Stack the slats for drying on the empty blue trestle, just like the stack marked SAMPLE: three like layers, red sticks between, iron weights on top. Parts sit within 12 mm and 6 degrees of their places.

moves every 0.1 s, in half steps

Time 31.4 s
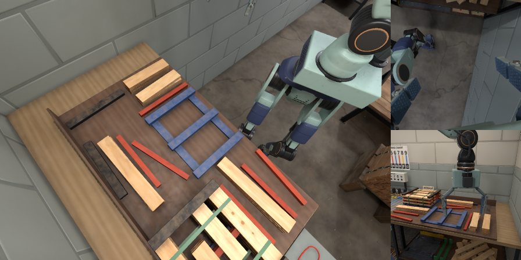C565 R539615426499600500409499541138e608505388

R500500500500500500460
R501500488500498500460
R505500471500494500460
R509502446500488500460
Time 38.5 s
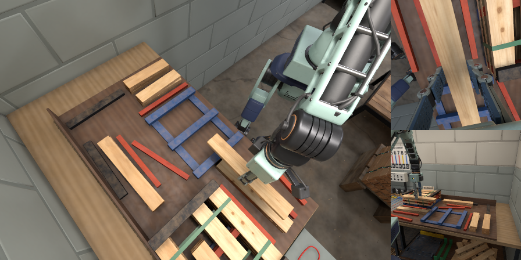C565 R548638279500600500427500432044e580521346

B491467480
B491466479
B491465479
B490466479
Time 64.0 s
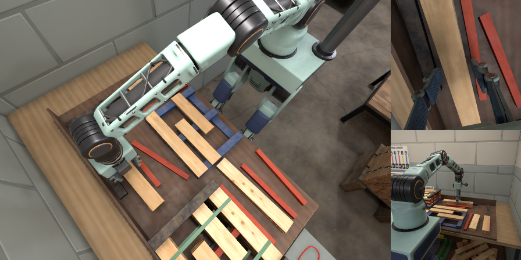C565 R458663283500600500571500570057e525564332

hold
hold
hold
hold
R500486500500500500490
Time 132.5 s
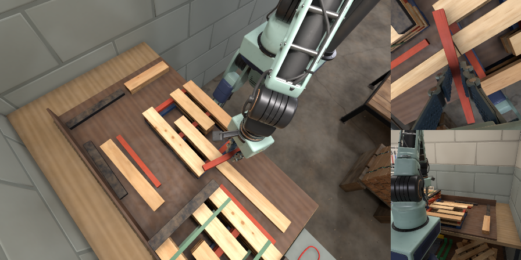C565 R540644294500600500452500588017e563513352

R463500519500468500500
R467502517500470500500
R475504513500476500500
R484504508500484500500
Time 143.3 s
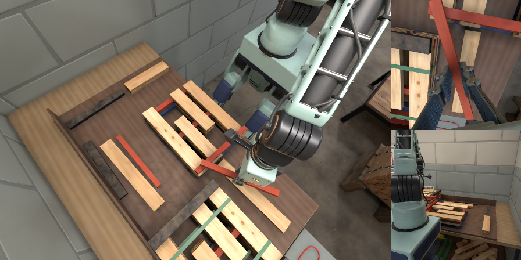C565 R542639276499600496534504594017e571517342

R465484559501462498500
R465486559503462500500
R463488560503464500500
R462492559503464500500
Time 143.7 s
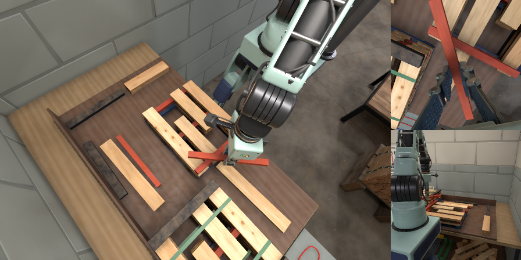C565 R534636289500600497505503600017e567512351

R461494561503462500500
R462496562501462498500
R462500562500462500500
R461502561502464501500
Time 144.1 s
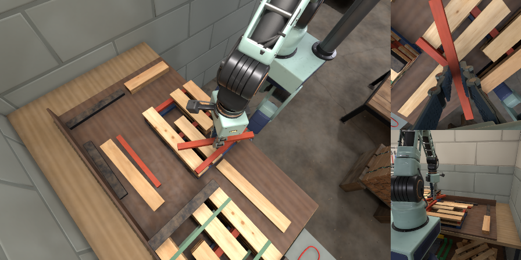C565 R526636303500600497476503597017e563509359

R463506560503464500500
R462508559503462500500
R462514559502462501500
R463518557502464501500
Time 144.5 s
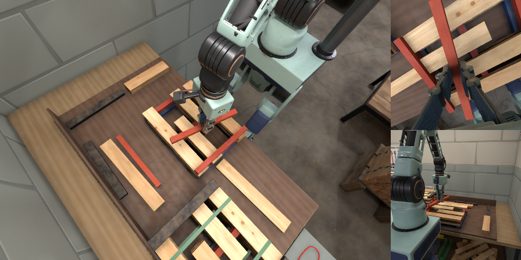C565 R517639316501600499450501587017e559508365

R468524551502466501500
R474530543502470501500
R481528531502476501500
R489520517502484501500
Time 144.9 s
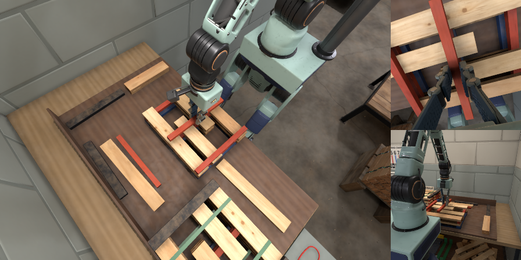C565 R512644325500600500433500574017e554509367

R497510508500492500500
R499504502
hold
hold
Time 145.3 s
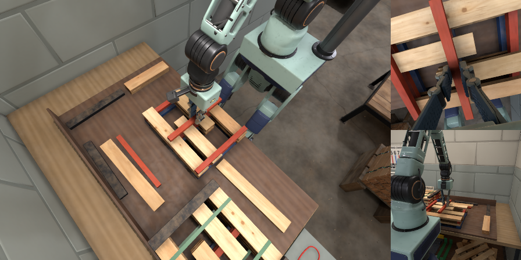C565 R512645325500600500431500573017e553510367

R498512499
R497524498
R497526498
R498522499
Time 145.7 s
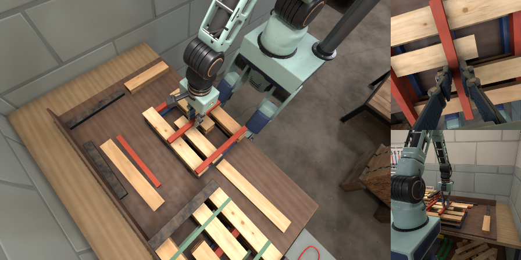C565 R511650325500600500432500573017e551512364

R500514500
R502506501500500500515
hold
hold
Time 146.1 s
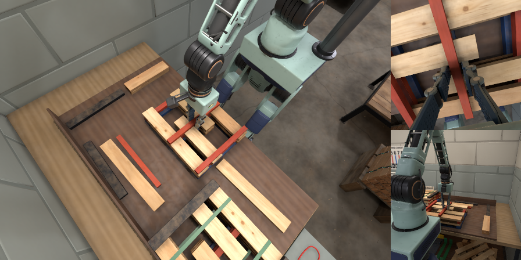C565 R511651325500600500432500573031e550512364

hold
hold
hold
R500484500500498500500
R498468499500496500500
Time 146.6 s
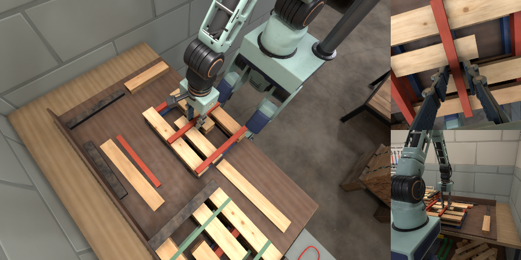C565 R511649325500600500431500572032e550512364

R491464493500486500500
R478468486500474500468
R466476479500468500500
R460484474500464500500
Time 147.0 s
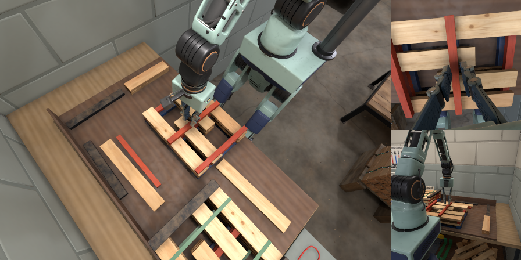C565 R506643321500600500418500557013e551511366

R456492471500462500500
R455496470500464500500
R455500470500464500500
R455502470500464500500
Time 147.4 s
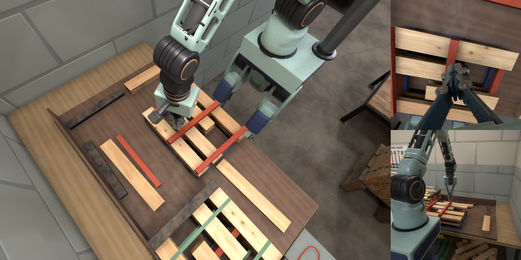C565 R496642315500600501405500531000e544515364

R455504470497464500500
R455506470499464502500
R455508470499464502500
R455510470500462500500
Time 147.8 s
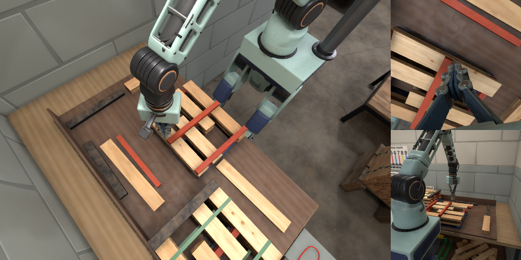C565 R486643308500600500400500504000e536522361

R454512472500462500500
R456514471497464500500
R456516471497464500500
R458516473499464502500
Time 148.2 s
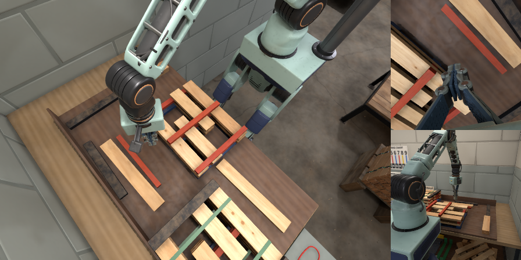C565 R476646302501600500403501475000e527530359

R458520473499464502500
R459524471499464502500
R461528475499464502500
R464530475499464502500
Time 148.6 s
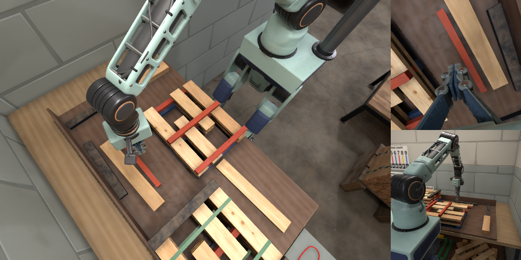C565 R467652297500600500414500449000e520541355

R470532480499466502500
R475534483499470502500
R483528489499478502500
R489520494500484500500
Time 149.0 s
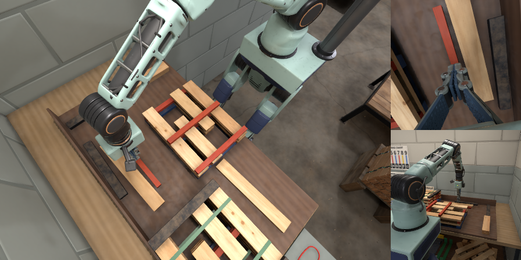C565 R462659294500600500426500433000e516551353

hold
hold
R500500500499500502500
R500500500
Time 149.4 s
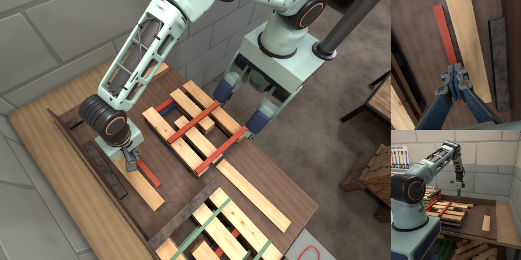C565 R462659293500600500427500431000e515552352

hold
R500502500
R505518504
R508532506
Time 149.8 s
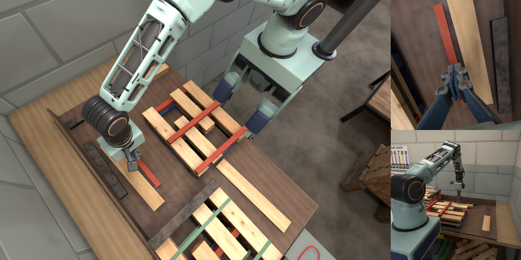C565 R463662294500600500427500431000e515552352

R504536505
R500532503
R500522500
R503512500
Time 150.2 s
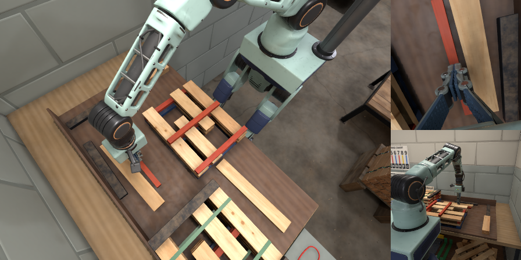C565 R463667294500600500427500431000e514555352

R506506505
R513506510
R516506515
R513504513
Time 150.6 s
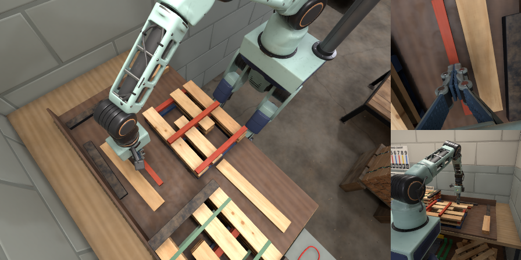C565 R465667296499600500427499431000e515552353

R508496509
R505486504501500498538
R498472499
R495466496
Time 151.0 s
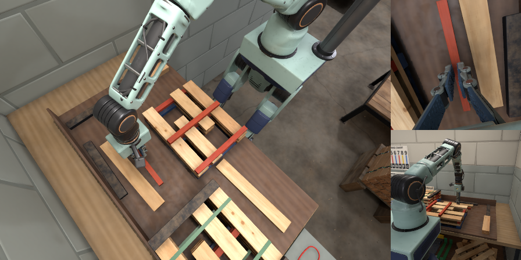C565 R466663297500600500427500431015e516550354

R495470496
R498478499
R498488499
hold
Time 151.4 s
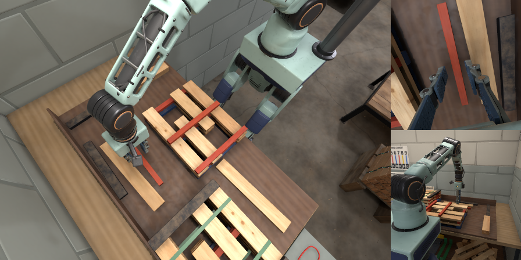C565 R465659296500600500427500431038e516548355

hold
hold
R503520500500504500494
R503538500500508500500
R501544498500506500500
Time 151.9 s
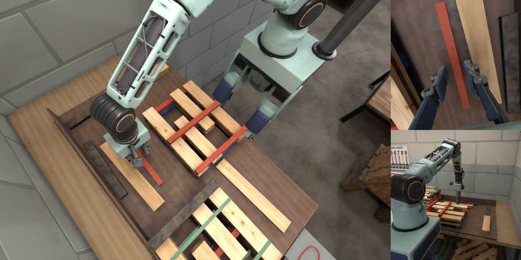C565 R466663296500600500425500434032e516550354

R500538500
R500526500
R500514500
hold
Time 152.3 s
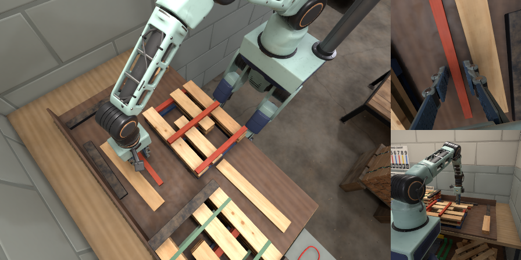C565 R465670296500600500425500434032e515553352

hold
R500500500500500500483
hold
hold
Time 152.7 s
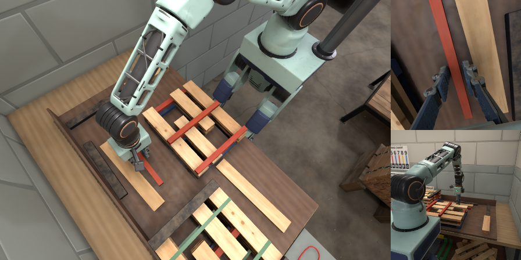C565 R465670296500600500425500434023e515553352

hold
hold
hold
R500486500500500500491
R500472500500502500500
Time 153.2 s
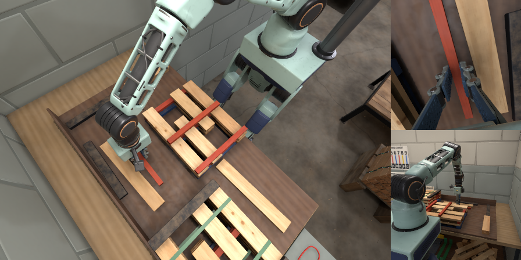C565 R465669296500600500425500434017e515553353

R502458501500512500500
R503452502500524500500
R502446507500532500500
R506444512500534500500
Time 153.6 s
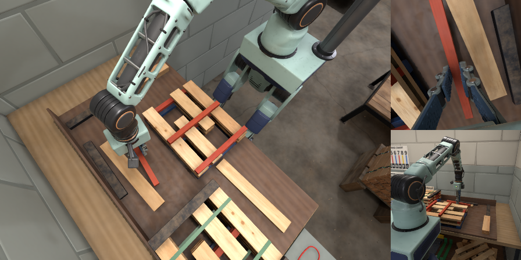C565 R466658297500600500415500447017e518546354

R508442519500536500500
R510446526501536498500
R514452534501536498500
R517458541501536498500
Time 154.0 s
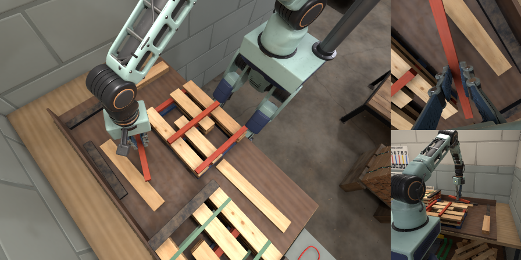C565 R468647302500600499404500472017e523535358

R520468549501536498500
R522478553501536498500
R524486554501536498500
R523492556502536501500
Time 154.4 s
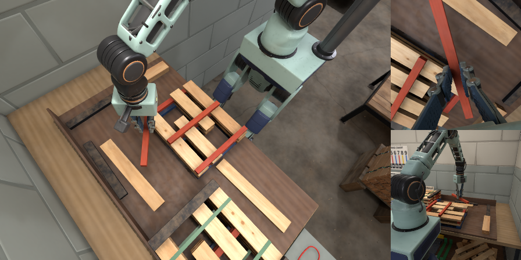C565 R473641314500600499400500500017e529525364

R524498557502536501500
R524502557501536498500
R524504557501536498500
R524508557501534498500
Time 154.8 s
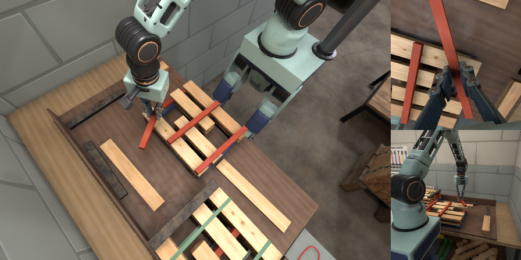C565 R478641326500600500404500528017e535519369

R524508557501534498500
R524510557501536498500
R524510554500536500500
R523510556500536500500
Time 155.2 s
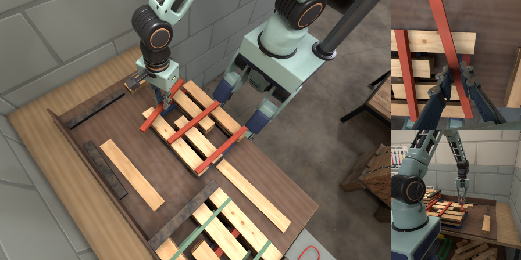C565 R484644339500600499415500553017e540514373

R522508553501534498500
R520506546501528498500
R516504535503522500500
R510502523503514500500
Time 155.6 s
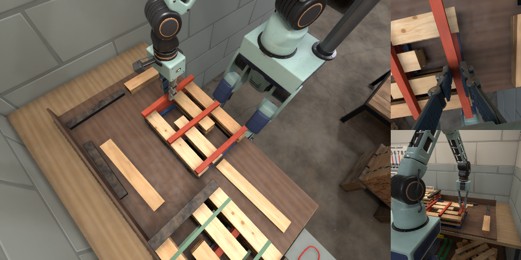C565 R488645349500600500429500570017e543512376

R505500509500506500500
R500500503500502500500
R500500500
hold
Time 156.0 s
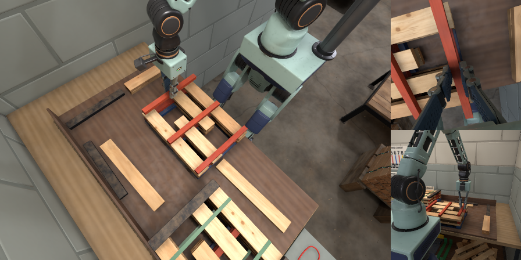C565 R489645350500600500431500572017e544511376

R500502500
R498512499
R495524496
R497526498500502500500
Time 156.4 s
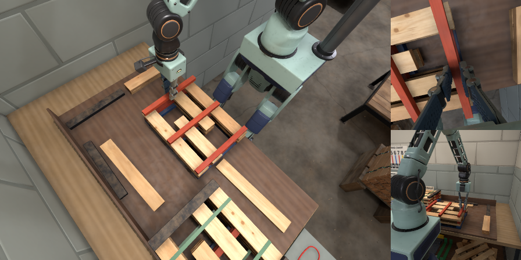C565 R488648350500600500431500572017e542513375

R498522499
R500512500499500502500
R500506500500500500515
hold
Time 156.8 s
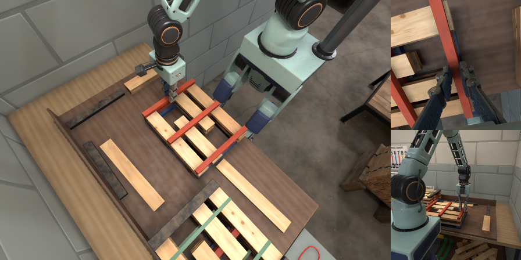C565 R488651350500600500432500573017e540514374

R500502500
hold
hold
hold
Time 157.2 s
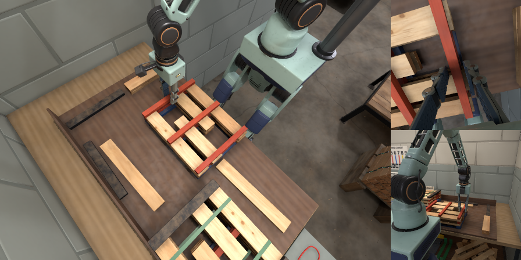C565 R488651350500600500432500573032e540514374

R500484500
R501464498500502500500
R511446489500514500500
R524440476500524500527
